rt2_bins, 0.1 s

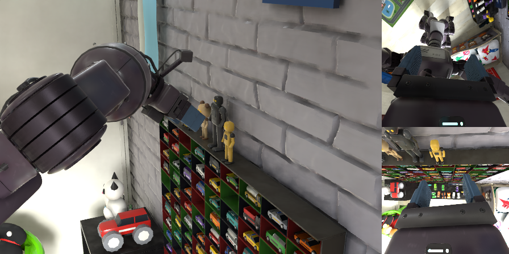R 575 -526 449, 57 -48 -66, -60 -80 7, 69. L 383 -64 569, 0 0 -100, 0 -100 0, 94. Camera -248 -879 732, 87 36 -32, 38 -92 -1

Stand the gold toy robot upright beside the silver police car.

0 137 124 122 125 121 123 68 128 128 128 128 128 128 0
